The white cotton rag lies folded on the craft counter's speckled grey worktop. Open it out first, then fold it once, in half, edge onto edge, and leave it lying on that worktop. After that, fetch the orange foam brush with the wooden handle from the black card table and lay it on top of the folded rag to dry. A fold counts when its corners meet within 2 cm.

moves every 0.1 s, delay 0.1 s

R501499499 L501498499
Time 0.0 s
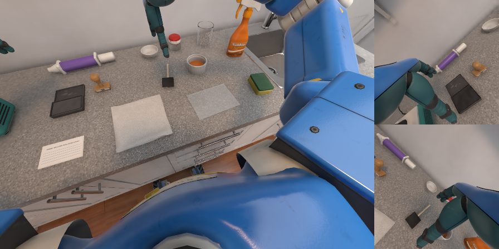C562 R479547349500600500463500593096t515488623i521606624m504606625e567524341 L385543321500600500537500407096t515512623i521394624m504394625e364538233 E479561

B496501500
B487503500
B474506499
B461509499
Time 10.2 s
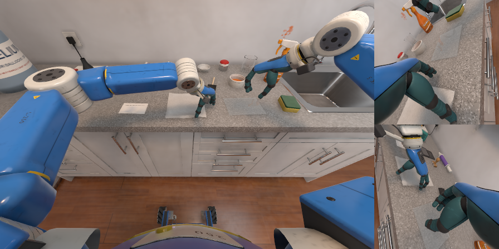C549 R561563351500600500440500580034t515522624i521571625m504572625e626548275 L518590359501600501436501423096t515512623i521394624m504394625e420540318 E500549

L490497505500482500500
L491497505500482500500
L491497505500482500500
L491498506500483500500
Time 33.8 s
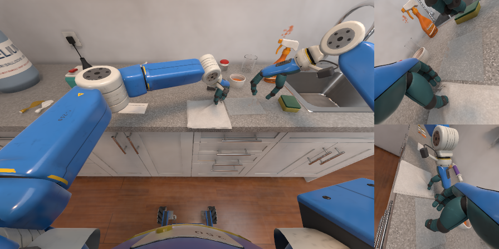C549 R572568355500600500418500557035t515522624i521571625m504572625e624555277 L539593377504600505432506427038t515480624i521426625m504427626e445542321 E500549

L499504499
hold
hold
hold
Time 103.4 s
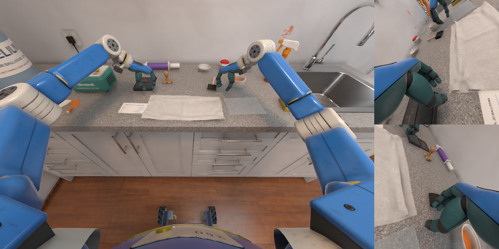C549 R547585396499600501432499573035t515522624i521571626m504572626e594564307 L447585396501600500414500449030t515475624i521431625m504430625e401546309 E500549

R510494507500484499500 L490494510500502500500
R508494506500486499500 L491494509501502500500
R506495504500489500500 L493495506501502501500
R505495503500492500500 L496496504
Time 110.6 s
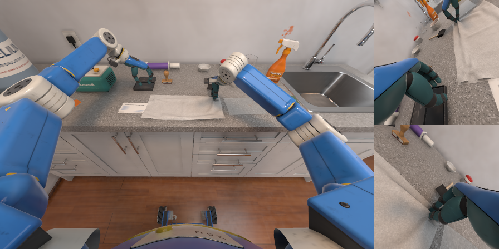C549 R533591384500600500499500600000t515541625i522550625m502546625e592569306 L442583402500600500412500452030t515475624i521431625m504430625e407544312 E500549

R500496509
R501497508
R500497506
R500497504
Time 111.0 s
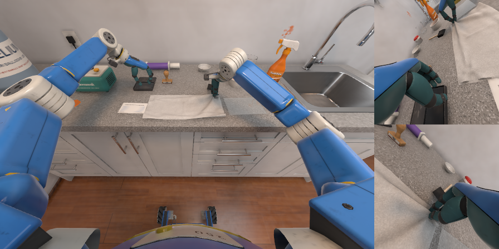C549 R533590388500600500499500600000t515541625i522550625m502546625e591568308 L442583402500600500412500452030t515475624i521431625m504430625e407544312 E500549

hold
hold
hold
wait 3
R501501498
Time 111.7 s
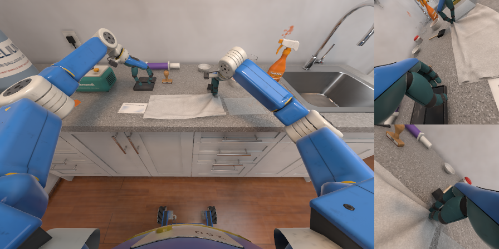C549 R533590389500600500499500600000t515541625i522550625m502546625e590568308 L442583402500600500412500452030t515475624i521431625m504430625e407544312 E500549

R501503498
R501505497
R501507497
R502507496
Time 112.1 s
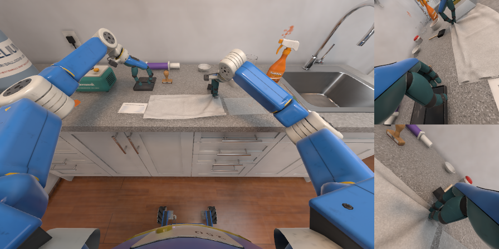C549 R534593388500600500499500600000t515541625i522550625m502546625e591569307 L442583402500600500412500452030t515475624i521431625m504430625e407544312 E500549

R501505495
R501504495
R500503495
R500502496
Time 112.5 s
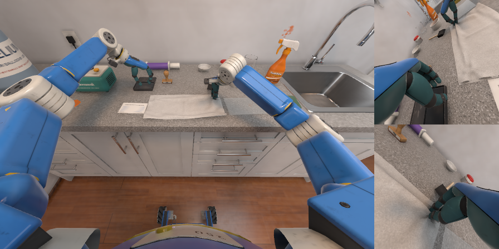C549 R534595386500600500499500600000t515541625i522550625m502546625e592571306 L442583402500600500412500452030t515475624i521431625m504430625e407544312 E500549

R500501497
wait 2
Rt503530486i497481491
Rt502520491i498489495m502497497
Rt501502497i499506500m501510500
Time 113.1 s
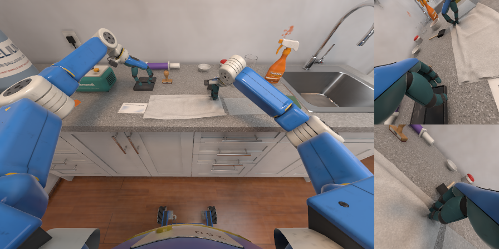C549 R534595386500600500499500600000t515541624i521551626m503547625e592571306 L442583402500600500412500452030t515475624i521431625m504430625e407544312 E500549

Rt500489499i499509499m501516500
Rt500486500i500515500m501514500
Rt500486501i500513500m501512501
Rt500494501i500507501m500506501
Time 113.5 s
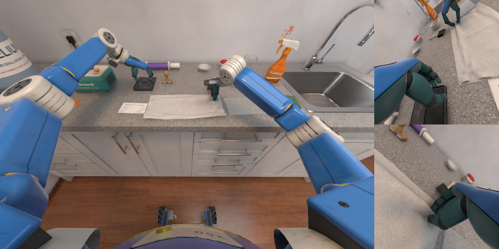C549 R534595386500600500499500600022t515528624i521566625m504565625e592571306 L442583402500600500412500452030t515475624i521431625m504430625e407544312 E500549

hold
hold
hold
Ri500500499
R500500499
hold
hold
R501500499
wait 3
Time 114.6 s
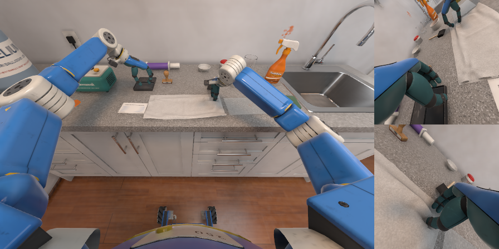C549 R534595386500600500499500600023t515528624i521566625m504566625e592571306 L442583402500600500412500452030t515475624i521431625m504430625e408544312 E500549

R500496499t499500500
R500491499
R501485499
R502481500t501500500
R505481502500495501500t501500500
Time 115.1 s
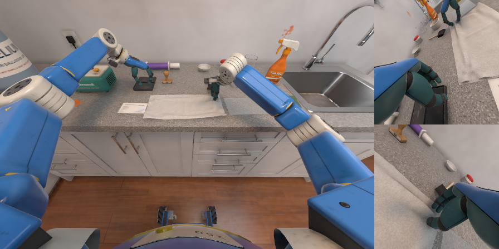C549 R534591386500600500499500600023t515528624i521566625m504566626e592569306 L442583402500600500412500452030t515475624i521431625m504430625e407544312 E500549

R509485505500489501500
R513490508500485500500
R515492510500483500500
R515493511500481500500
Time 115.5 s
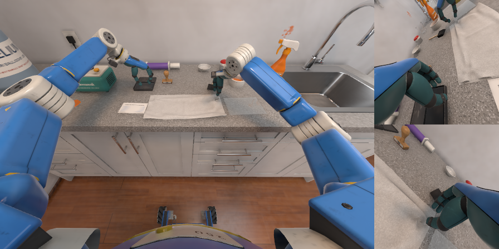C549 R538587389500600500483500599023t515528624i521566625m504566626e595566306 L442583402500600500412500452030t515475624i521431625m504430625e407544312 E500549

R515492510501481500500
R515492510501481500500
R515493510500482500500
R515493510500481500500
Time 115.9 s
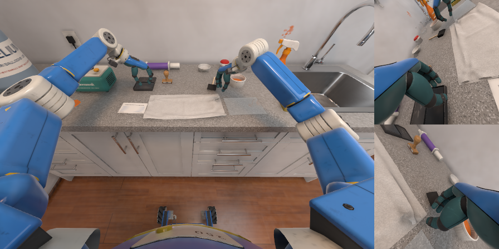C549 R544584394500600500457500590023t515528624i521566625m504566626e596564306 L442583402500600500412500452030t515475624i521431625m504430625e407544312 E500549

R514494510500482500500
R513494509500483500500
R511494507500485500500
R509494505501489500500
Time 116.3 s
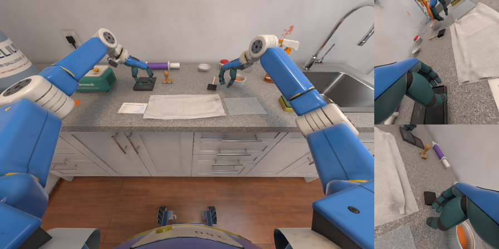C549 R550582398499600499434500575023t515528624i521566625m504566626e593560309 L442583402500600500412500452030t515475624i521431625m504430625e407544312 E500549

R506496503501492500500
R503497501
hold
hold
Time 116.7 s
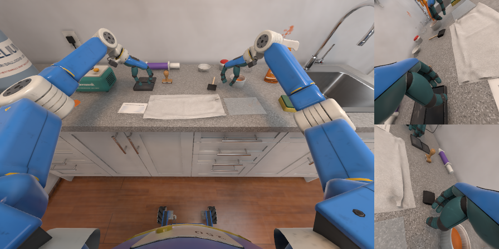C549 R551581400499600500429499570023t515528624i521566625m504566626e592559310 L442583401500600500412500452030t515475624i521431625m504430625e407544312 E500549

R498500496500504500500
R496502494500508500500
R493503490500512500500
R491503489500515500500
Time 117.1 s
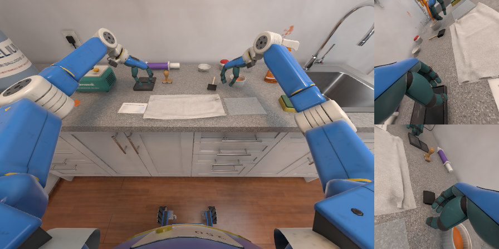C549 R550582398499600500436500577023t515528624i521566625m504566626e594561308 L442583401500600500412500452030t515475624i521431625m504430625e407544312 E500549

R489504488500517500500
R489504488500517500500e507504494
R489503488500517500500
R490503488500517500500
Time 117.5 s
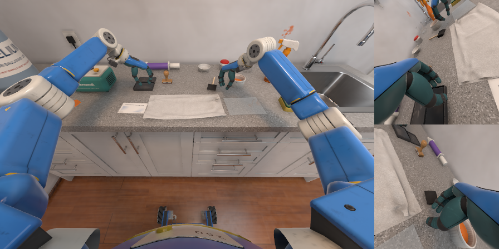C549 R546584394500600500454500589023t515528624i521566625m504566626e598563305 L442583402500600500412500452030t515475624i521431625m504430625e407544312 E500549

R489504487500518500500
R489504488500517500500
R489504488500517500500
R490504488500517500500
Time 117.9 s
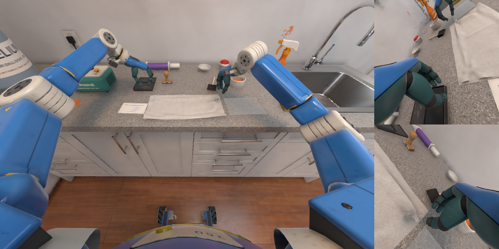C549 R542586389500600500477500597023t515528624i521566625m504566626e597566304 L442583402500600500412500452030t515475624i521431625m504430625e407544312 E500549

R490506489500516500500
R492507490500514500500
R495509493500508499500
R497511496500503499500
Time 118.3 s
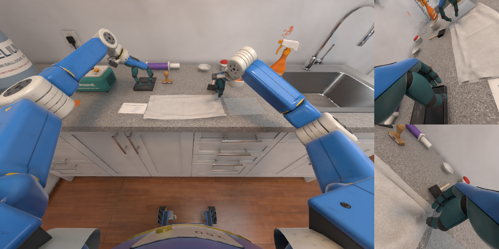C549 R538589385500600501498499600023t515528624i521566625m504566626e596568305 L442583402500600500412500452030t515475624i521431625m504430625e407544312 E500549

R499511499
R500510499
R501507499
R501505499
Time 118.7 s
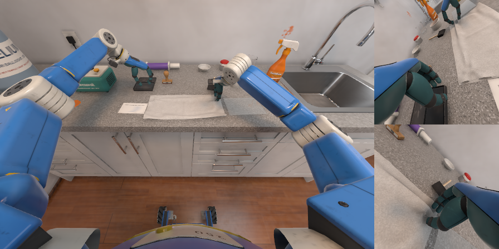C549 R538595385501600500499500600023t515528624i521566625m504566626e595570304 L442583402500600500412500452030t515475624i521431625m504430625e407544312 E500549

hold
hold
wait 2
Rt500493500i500506501m500507500
R500500499500500501500t499487500i500510501m501513500
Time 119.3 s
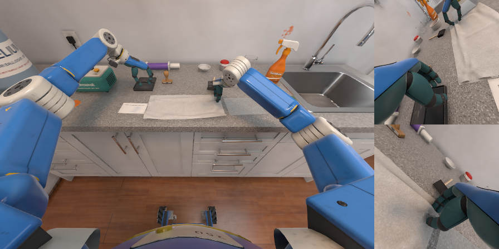C549 R538595385501600500499500600024t515527624i521566625m504566625e596571304 L442583402500600500412500452030t515475624i521431625m504430625e407544312 E500549

Rt499487499i500509500m501513499
R500500500t500490499m501510499
R501500502t500494500i500503500
R501499502i500503500m500502500
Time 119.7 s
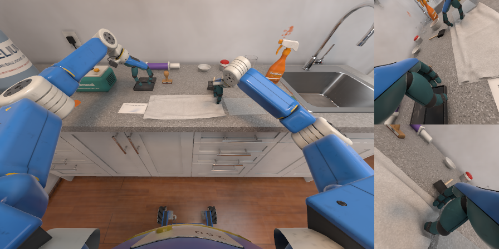C549 R538596386500600500499500600050t515513624i521575625m505581624e595571304 L442583402500600500412500452030t515475624i521431625m504430625e407544312 E500549

R500499502t501505500i500499500
R500500502t501513499i500494499m499497500
R500500503t501520498i500489499m499494500
R500500502t501520497i500489498m500494500
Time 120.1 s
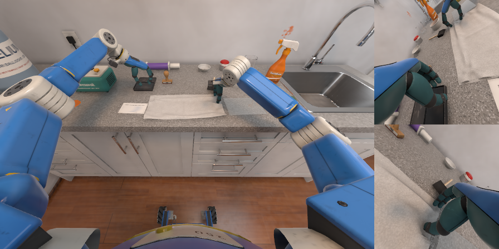C549 R538596387500600500499500600040t515520624i521572625m504580624e595571304 L442583402500600500412500452030t515475624i521431625m504430625e407544312 E500549

R500500502t501511498i500493499m500495500
Rt500503500m500496500
Rt499497502i500500501
Rt499495502i500501501
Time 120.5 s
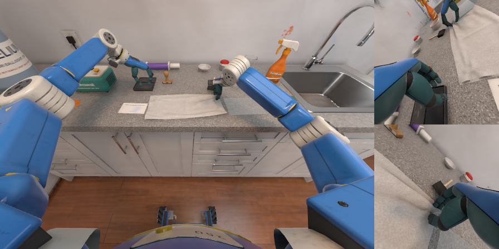C549 R538596388500600501499499600020t516533622i521564624m504573624e594571305 L442583402500600500412500452030t515475624i521431625m504430625e407544312 E500549

Rm500499501
Rm500498501
Rt500497501m500499501
Rt500497501i500501501
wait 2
R501499499m500499500
R501498499
R501495499
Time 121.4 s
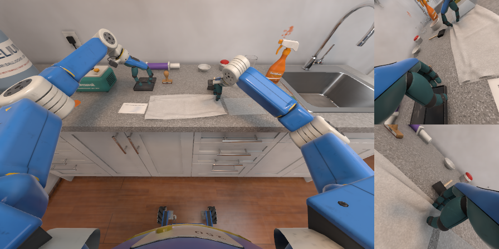C549 R538595388500600500499500600024t515529624i521565625m504570625e594571305 L442583402500600500412500452030t515475624i521431625m504430625e407544312 E500549

R500492499
R500487499
R500483499501499500500t500493500i500507500m500502500
R502482500501497500500t500489500i500511500m500506500
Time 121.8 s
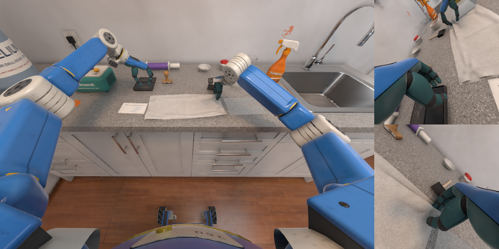C549 R538592388500600500499500600025t515528624i521566625m504570625e594569305 L442583402500600500412500452030t515475624i521431625m504430625e407544312 E500549

R504484502500494500500
R508488505500490500500
R510490507500486500500
R510492508500484500500
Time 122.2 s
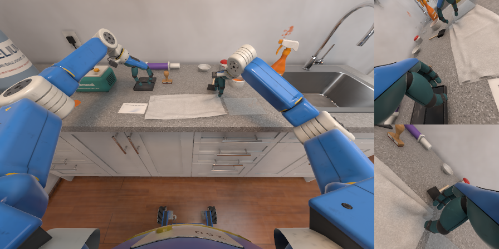C549 R540587390500600501486499599043t515518624i521576625m504576625e596566305 L442583402500600500412500452030t515475624i521431625m504430625e407544312 E500549

R510492508500483500500
R511493508500483500500
R511492508501483500500
R511492508501483500500
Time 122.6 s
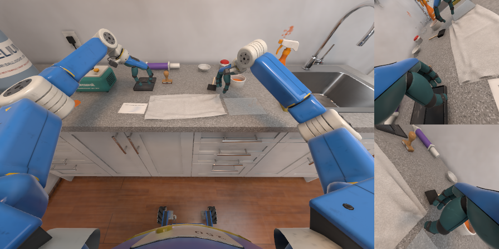C549 R544584394500600501462499592043t515518624i521576625m504576625e597564305 L442583402500600500412500452030t515475624i521431625m504430625e407544312 E500549

R510493507500483500500
R510493508500483500500
R510493508500484500500
R510493507500485500500
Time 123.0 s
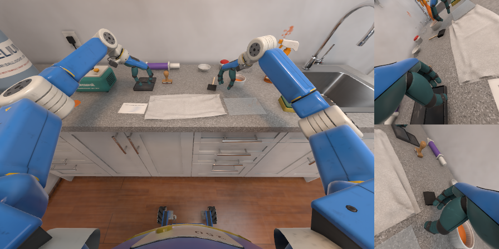C549 R549582397500600501441499581043t515518624i521576625m504576625e595561307 L442583402500600500412500452030t515475624i521431625m504430625e407544312 E500549

R508494505500487500500
R506495503500490500500
R504496502500493500500
hold
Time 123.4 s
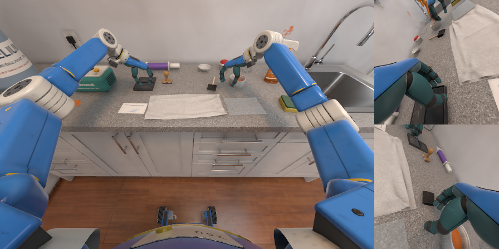C549 R551580399499600500429499571043t515518624i521576625m504576625e592558309 L442583402500600500412500452030t515475624i521431625m504430625e407544312 E500549

hold
hold
R497496490500502500500t500503500i500498500m500499500 L503496489500496500500t500506500i500495500m500495500
R493494480500505500500t500507500i500495500m500498500 L506492479500492500500
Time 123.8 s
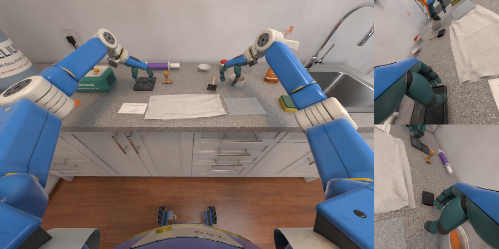C549 R551580398499600500429499571043t515518624i521576625m504576625e593558309 L443583400500600500413500450032t515476624i521430625m504429625e405544311 E500549

R488491468500508499500t500502500i500498500m500499500 L509488466500487500500e460495475
R484489460500510499500t500499500m500499500 L511486458500483500500e459488470
R483488456500510500500 L513486453500481499500
R483489457500510501500 L514486454500481499500
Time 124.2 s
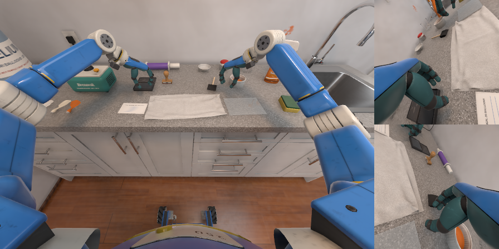C549 R546577386501600500438500578038t515520624i521574625m504575625e602562302 L446579388499600500424500435040t515481624i521426625m504426625e388541299 E500549

R483490459500511500500 L515486456499482499500
R484491459499511500500 L515486457499482499500
R485491462499510500500 L513487461499483500500
R487491467499508500500 L511489465500485500500
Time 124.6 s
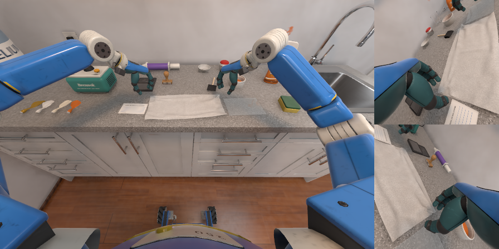C549 R539573368501600501452500588039t515520624i521574625m504574625e607563298 L453574368500600500446500416040t515481624i521426625m504425625e381534290 E500549

R489493474499506500500 L508491473500488500500
R493495482500504500500 L506494481499492499500
R497497491500502500500 L503496490499496500500
R499498497
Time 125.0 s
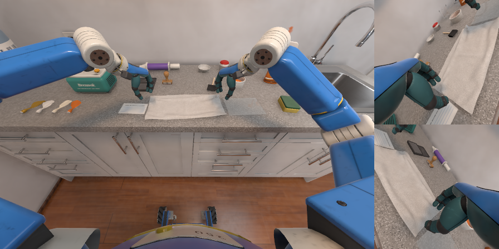C549 R536572360501600501458500591039t515520624i521574625m504574625e608562298 L455572361500600500457500410040t515481624i521426625m504425625e379532287 E500549

hold
hold
E494498
E476494
